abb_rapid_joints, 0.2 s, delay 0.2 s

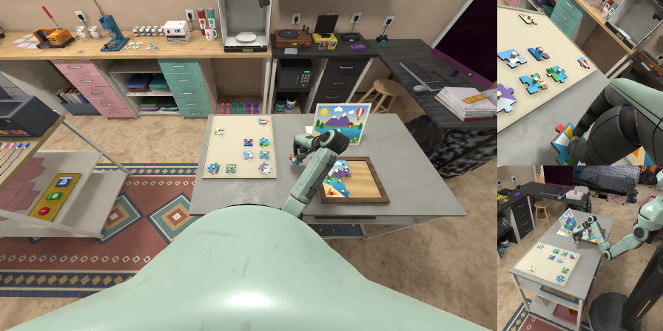R joints 37 23 105 29 -101 -41, 584 -253 90, 0 0 -100, 96 28 0, 0, tips 20 42 148, 22 67 150, 8 54 75, -14 52 67. Torso joints 586. Base. Head 0 57. Camera 100 -18 754, 54 1 -84, 0 -100 -1
MoveAbsJ [36.7,23.2,104.6,28.8,-101.4,-40.6], vmax, fine, tool0;
g_MoveTo 0.0;
Set_thumb [20.0,42.4,148.2];
Set_index [21.7,67.3,150.3];
Set_middle [8.0,54.0,75.4];
Set_ring [-13.7,52.0,67.3];
Set_torso [586.2];
Set_base [0.0,0.0,0.0];
Set_head [0.0,57.3];

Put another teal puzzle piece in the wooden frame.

MoveAbsJ [46.5,26.5,98.7,33.0,-103.7,-49.7], vmax, fine, tool0;
Set_thumb [21.7,54.8,144.4];
Set_index [23.6,54.9,145.7];
Set_middle [7.9,54.0,75.3];
Set_ring [-13.7,52.1,67.3];
Set_base [-0.1,0.0,0.0];
